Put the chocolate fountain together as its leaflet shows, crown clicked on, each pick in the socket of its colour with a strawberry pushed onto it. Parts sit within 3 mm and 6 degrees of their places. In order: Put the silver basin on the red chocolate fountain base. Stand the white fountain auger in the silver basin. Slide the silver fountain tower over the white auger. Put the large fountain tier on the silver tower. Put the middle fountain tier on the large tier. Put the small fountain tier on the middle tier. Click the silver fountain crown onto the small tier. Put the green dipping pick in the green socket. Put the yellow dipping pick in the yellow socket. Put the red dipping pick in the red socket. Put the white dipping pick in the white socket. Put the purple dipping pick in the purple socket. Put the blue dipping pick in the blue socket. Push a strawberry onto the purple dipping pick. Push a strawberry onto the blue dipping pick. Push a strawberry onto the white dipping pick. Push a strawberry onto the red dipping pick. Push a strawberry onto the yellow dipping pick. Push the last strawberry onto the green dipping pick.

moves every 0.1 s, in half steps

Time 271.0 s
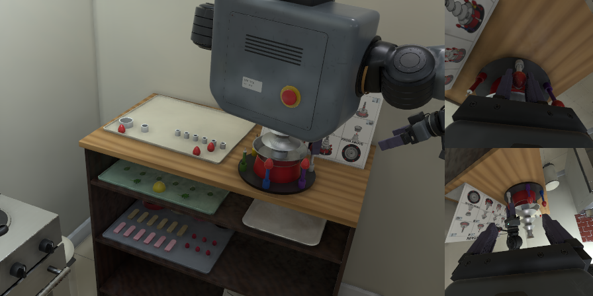C528 R628651550442564550435500424094e676556456 L589693604501600500511500401029e524593619

L500486502
L500486500
L500488500
hold
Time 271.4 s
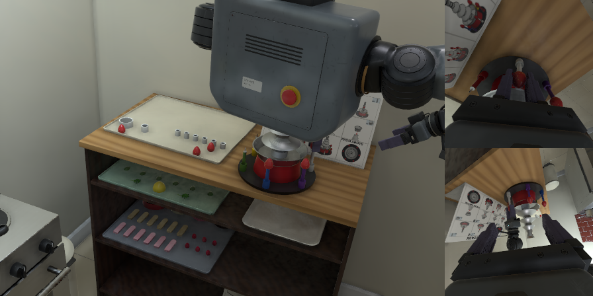C528 R628651550442564550435500424094e676556456 L589691604501600500511500401029e524592619

hold
hold
L500508500
L500514500
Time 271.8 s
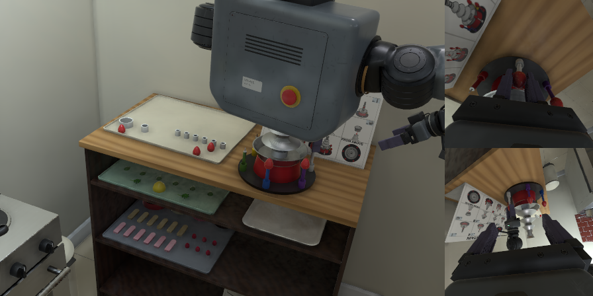C528 R628651550442564550435500424094e676556456 L589691604501600500511500401029e524592619

L500516500
L500514500502500500500
L498512500
L498508500
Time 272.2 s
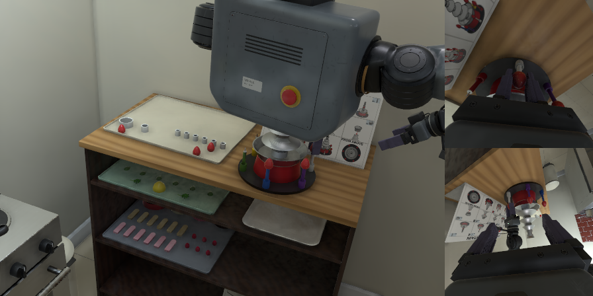C528 R628651550442564550435500424094e676556456 L589694604501600500511500401029e524593618

hold
hold
L496504499500500500523
L496502499
hold
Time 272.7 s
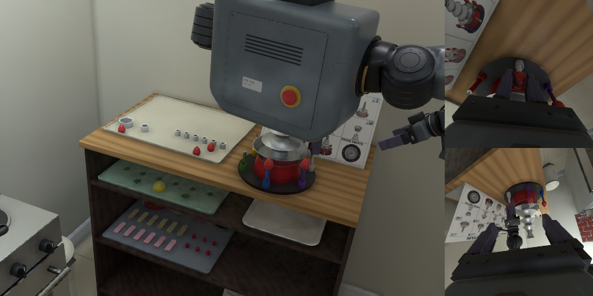C528 R628651550442564550435500424094e676556456 L589694604501600500511500401029e524594619

hold
hold
hold
hold
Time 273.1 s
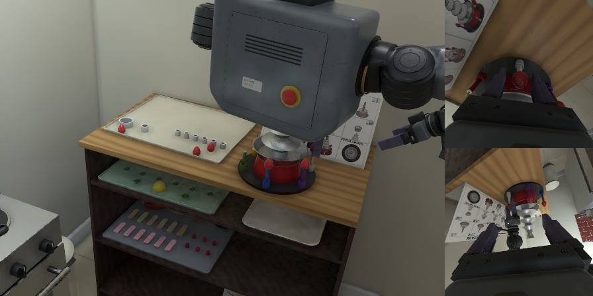C528 R628651550442564550435500424094e676556456 L589694604501600500511500401052e524594619

hold
hold
hold
hold
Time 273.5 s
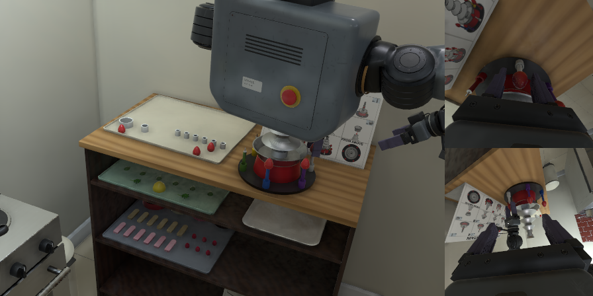C528 R628651550442564550435500424094e676556456 L589694604501600500511500401052e524594619

L500488500
L500474500500500502500
L501458502
L502450507500498500500
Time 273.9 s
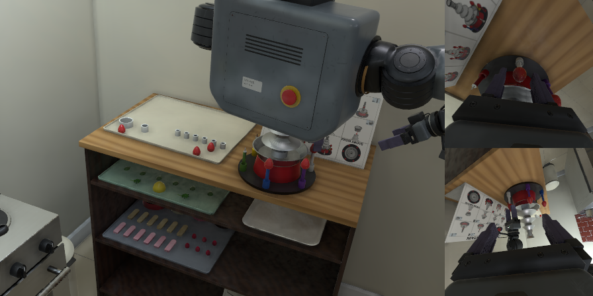C528 R628651550442564550435500424094e676556456 L589687604500600500511500401052e524591619

L505456532
L508470562500496502500e499470504
L497484580500492502500
L478496581500490500500
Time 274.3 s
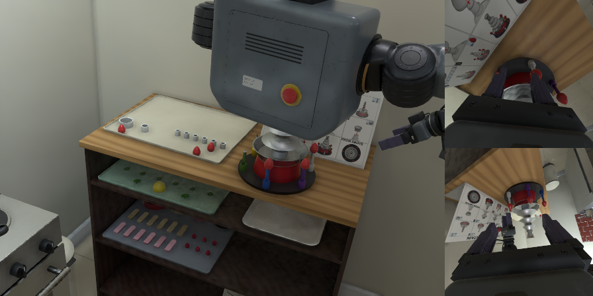C528 R628650550442564550435500424094e676555457 L590681615500600500515500401052e523585621

L455504576500486500500
L442504568500482500500
L440504562500482500500
L439508555500482500500
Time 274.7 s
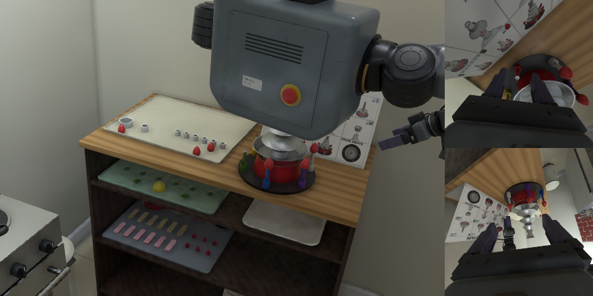C528 R628651550442564550435500424094e676555457 L577682632500600500529500404052e512585624

L431508545500482500500
L422506535500480500500
L417504529502480500500
L417502529502482500500
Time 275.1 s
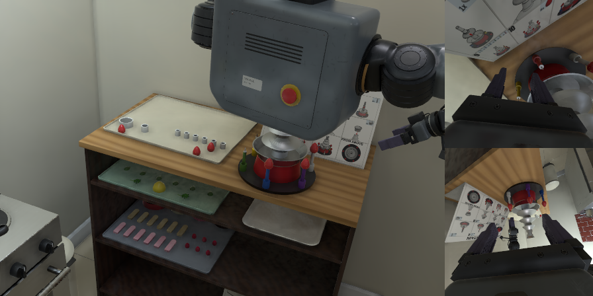C528 R628651550442564550435500424094e676555457 L562684639500600500541500409052e497585626

L417500529500482500500
L415500529500482500500
L416500523500482500500
L416500515500482500500
